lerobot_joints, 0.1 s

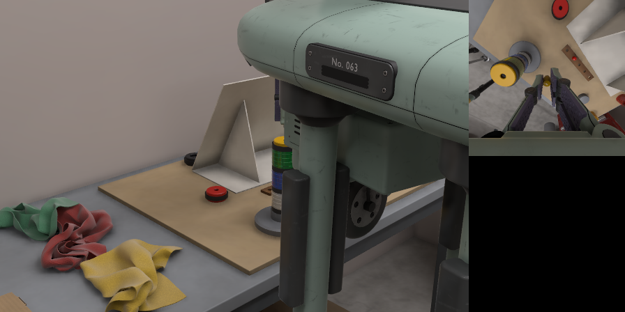R joints 80 110 -69 104 -65 104 -27, 630 -175 234, 1 -1 -100, 85 -53 1, 13. Torso joints 584. Base. Camera -424 534 613, 82 -45 -35, -49 -87 -2
{"j1.pos": 80.3, "j2.pos": 110.4, "j3.pos": -69.2, "j4.pos": 104.2, "j5.pos": -65.2, "j6.pos": 103.5, "j7.pos": -27.3, "grip.pos": 11, "t1.pos": 584.1, "forward.pos": 0.0, "left.pos": 0.0, "turn_left.pos": 0.0}

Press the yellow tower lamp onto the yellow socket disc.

{"j1.pos": 83.7, "j2.pos": 111.5, "j3.pos": -64.6, "j4.pos": 110.8, "j5.pos": -60.2, "j6.pos": 104.1, "j7.pos": -22.0, "grip.pos": 5, "t1.pos": 584.0, "forward.pos": 0.0, "left.pos": 0.1, "turn_left.pos": 0.0}
